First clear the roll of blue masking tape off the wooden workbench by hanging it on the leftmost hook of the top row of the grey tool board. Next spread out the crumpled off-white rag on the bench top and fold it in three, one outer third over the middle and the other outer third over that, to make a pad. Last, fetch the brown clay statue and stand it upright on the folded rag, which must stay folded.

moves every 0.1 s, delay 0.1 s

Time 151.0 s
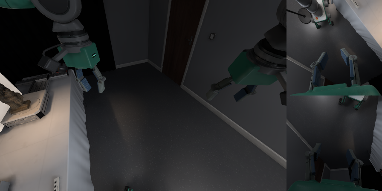C542 R560553308502597526400499508070e637500262 L459554318500600500401500513038e382481286 E508542

B576500501
B577500501
B577500500
B578500500
B578500501
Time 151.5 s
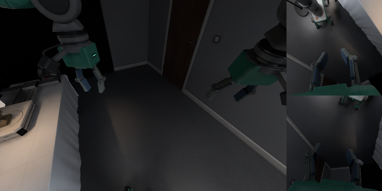C542 R560553308502597526400499508070e637500262 L459554318500600500401500513038e382481286 E508542

B578500501
B577500501
B576500500
B575500500
B574500501
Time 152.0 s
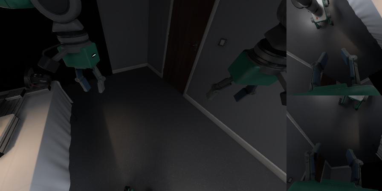C542 R560553308502597526400499508070e637500261 L459554318500600500401500513038e382481285 E508542

B572500501
B570500501
B568500500
B566500500
B563500501
